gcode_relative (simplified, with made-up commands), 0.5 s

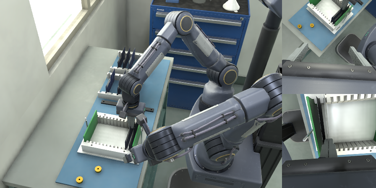R 414 103 105, 0 1 -100, 100 -1 0, 0. L 310 352 271, 33 -42 -85, -79 -61 0, 110. Base. Camera 197 908 1058, 16 -72 -68, -98 -22 0

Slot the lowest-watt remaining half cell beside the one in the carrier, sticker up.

T1 G91 G1 X0.0 Y0.2 Z-13.3 A-0.4 B0.2 C0.1 S0.0
